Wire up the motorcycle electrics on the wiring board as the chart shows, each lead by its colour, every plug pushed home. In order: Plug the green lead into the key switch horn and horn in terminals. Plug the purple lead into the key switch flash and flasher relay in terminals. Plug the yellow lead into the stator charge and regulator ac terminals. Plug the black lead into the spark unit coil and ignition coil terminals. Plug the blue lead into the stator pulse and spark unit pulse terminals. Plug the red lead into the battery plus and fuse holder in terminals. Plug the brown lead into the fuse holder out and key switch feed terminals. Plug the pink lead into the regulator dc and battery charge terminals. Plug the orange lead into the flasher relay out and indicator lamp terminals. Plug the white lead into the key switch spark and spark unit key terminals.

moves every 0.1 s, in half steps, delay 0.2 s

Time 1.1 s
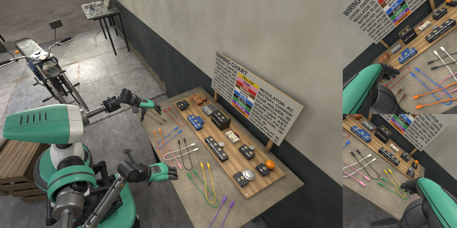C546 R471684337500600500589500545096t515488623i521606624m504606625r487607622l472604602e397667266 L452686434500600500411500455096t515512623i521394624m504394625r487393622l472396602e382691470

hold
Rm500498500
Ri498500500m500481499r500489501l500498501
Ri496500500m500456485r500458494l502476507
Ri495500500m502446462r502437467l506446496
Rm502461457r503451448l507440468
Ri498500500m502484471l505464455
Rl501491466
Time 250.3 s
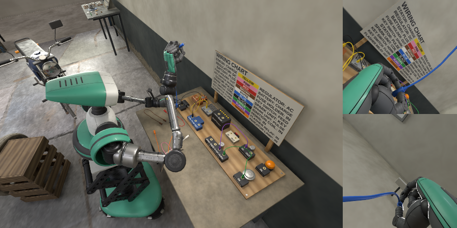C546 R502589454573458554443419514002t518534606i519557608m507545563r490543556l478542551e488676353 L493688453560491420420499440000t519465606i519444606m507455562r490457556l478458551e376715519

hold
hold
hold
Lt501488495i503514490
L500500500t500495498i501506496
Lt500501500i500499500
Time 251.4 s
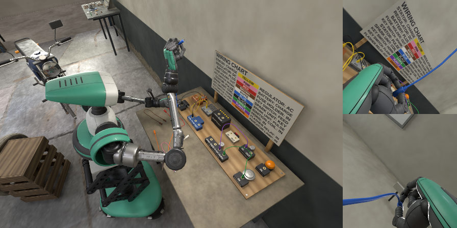C546 R502587455570453553438423515002t518534606i519557608m507545563r490543556l478542551e488675354 L492688453560491420420500440004t519467607i519441607m507455562r490457556l478458551e375715519

Lt499504499m500502507r500502506l500501503
Li499496501m500502508r500501505l501502505
Lm500500506l500500503
Lm500500504r500500502l500500503
Lr500500502l500500502
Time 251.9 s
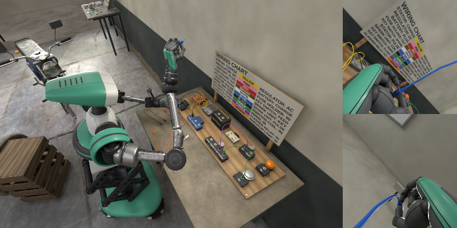C546 R502587455570453553438423515002t518534606i519557608m507545563r490543556l478542551e488675354 L492688453560491420420500440014t518473606i517433608m507457572r490460562l478460556e375715519

L497500505r500500502
L491500512r500500502e485500502
L487500517505500503500m500500501r500500502l501500501e482488512
L487500517512500509500e488468528
L490498514519500513500l500501501e499442541
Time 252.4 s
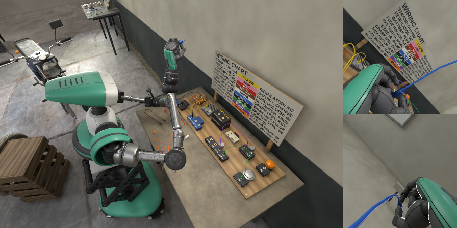C546 R502587455570453553438423515002t518534606i519557608m507545563r490543556l478542551e488675354 L491688455560493420420500440014t518473606i517432608m507457574r490460565l478460559e373715520

L493498511526500517500e508428546
L494498509531500523500e513418545
L493500511534500526500e516416540
L491498510538500529500l501500500
L491500510543500532500
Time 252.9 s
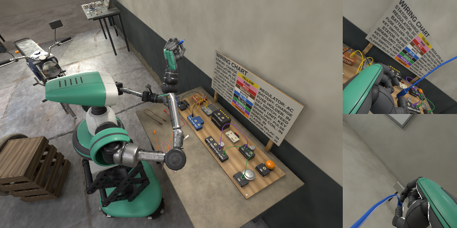C546 R502587455570453553438423515002t518534606i519557608m507545563r490543556l478542551e488675354 L489689457559517421420500440014t518473606i517432608m507457574r490460566l478461560e374702528

L491500510545502533500
L494500509543502532500
L494500507538500529500
L495502505533500523500
L497502505524502517500
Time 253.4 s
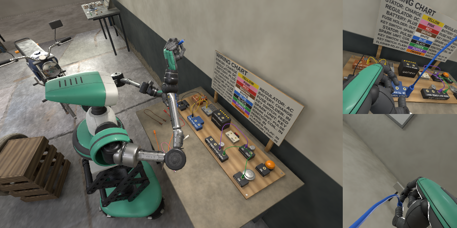C546 R502587455570453553438423515002t518534606i519557608m507545563r490543556l478542551e488675354 L487691461548561437420500440014t518473606i517432608m507457574r490460566l479461560e383683533

L499500504517502513500e521476499
L499498502511500507500
hold
hold
L509498488502500507500
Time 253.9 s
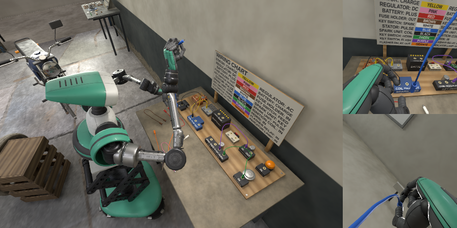C546 R502587455570453553438423515002t518534606i519557608m507545563r490543556l478542551e488675354 L486692462541573446420500440014t518473606i517432608m507457574r490460566l479461560e388679533

L519496476503500513500
L525496469504500516500
L522498471507500514500
Rt504518491 L516496478505500512500
L510496484504500507500
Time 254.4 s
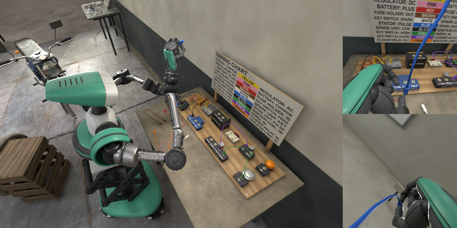C546 R502587455570453553438423515002t518534606i519557608m507545563r490543556l478542551e488675354 L489692458535578447420495440014t518473606i517432608m507457574r490460566l479461560e396677530

L504498493
L501500496
Rt500519489i504483487
hold
hold
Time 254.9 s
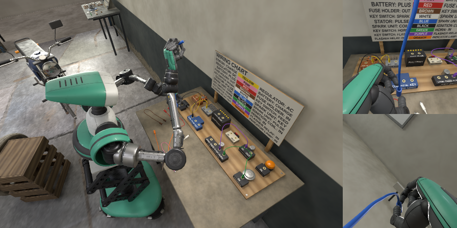C546 R502587455570453553438423515001t522534607i519556608m507545563r490543556l478542551e488675354 L491691455531580449420493440014t518473606i517432608m507457574r490460566l479461560e402676527

hold
Lt500495500i501505500
L500498500
L500498500499500502500i501505500
Rt498519488 Li500505500
Lt500499500i500505500
Lt500498500i500505500
